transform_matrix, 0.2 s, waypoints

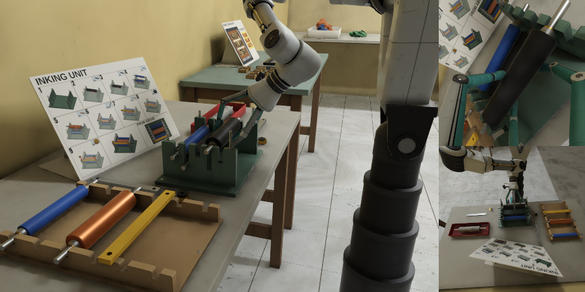R 431 -110 104, 69 -6 -72, -72 4 -69, 65, tips 0 -18 200, 43 29 200, -39 27 200. Camera 179 836 457, 24 -90 -37, -97 -26 0
matrix: -0.073 -0.721 0.689 0.431 -0.997 0.042 -0.061 -0.110 0.015 -0.692 -0.722 0.104; gripper: 0.065; thumb: 0.000 -0.018 0.200; index: 0.043 0.029 0.200; middle: -0.039 0.027 0.200

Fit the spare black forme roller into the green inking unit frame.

matrix: -0.076 -0.718 0.692 0.430 -0.997 0.044 -0.064 -0.110 0.015 -0.695 -0.719 0.096; gripper: 0.050; thumb: 0.000 -0.006 0.197; index: 0.043 0.022 0.200; middle: -0.037 0.017 0.200
